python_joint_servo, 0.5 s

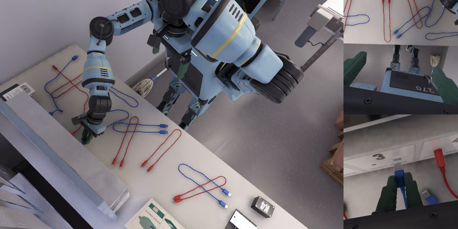R joints 102 6 -113 68 -115 50 -113, 632 1 61, 53 10 -84, 20 -98 1, 15. L joints 158 29 -98 92 -41 107 -113, 341 133 519, 0 0 -100, 0 -100 0, 110. Torso joints 490. Base. Camera 685 452 1008, -42 -30 -86, -76 63 15
right.servo_j([1.785, 0.099, -1.977, 1.191, -2.011, 0.880, -1.972])
right.gripper.move(0.015)
left.servo_j([2.766, 0.512, -1.715, 1.603, -0.722, 1.862, -1.981])
left.gripper.move(0.110)
torso.move(0.490)
base.move(0.000, 0.000, 0.000)

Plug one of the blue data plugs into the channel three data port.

right.servo_j([1.770, 0.070, -1.966, 1.107, -1.975, 0.866, -2.038])
right.gripper.move(0.000)
left.servo_j([2.765, 0.512, -1.715, 1.601, -0.723, 1.863, -1.982])
